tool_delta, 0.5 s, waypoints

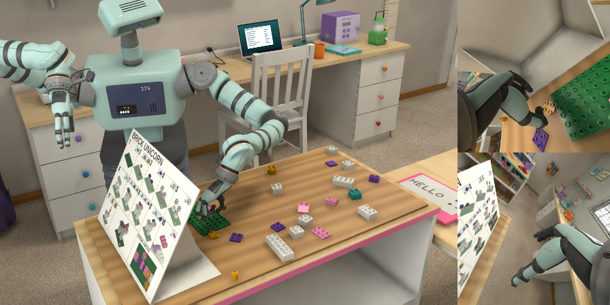R -425 465 1055, 0 100 -3, 15 -3 -99, 81, tips 13 -10 103, 18 89 104, 3 89 105. L -76 728 1054, -1 100 0, 74 1 68, 23, tips 13 -15 90, 13 -64 91, 5 -36 63. Base. Camera 797, -2 45 89, 100 4 0

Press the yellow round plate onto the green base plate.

R500500500t500500500 L491496504501500517501t500500500i500500500m500500500 B500500500
